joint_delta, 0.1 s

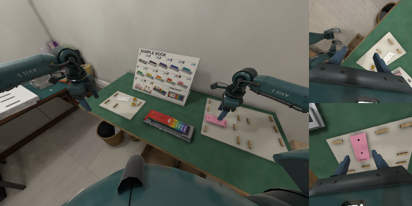R joints 64 77 -68 104 -96 88 -28, 410 -411 958, 0 0 -100, 81 -58 0, 66. L joints 94 43 -90 88 -87 92 -53, 515 224 1032, 0 0 -100, 99 -14 0, 80. Torso joints 432. Base. Camera 111 -13 1365, 72 -11 -68, -16 -99 0

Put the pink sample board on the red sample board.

R485499493495489479498500 B500500500
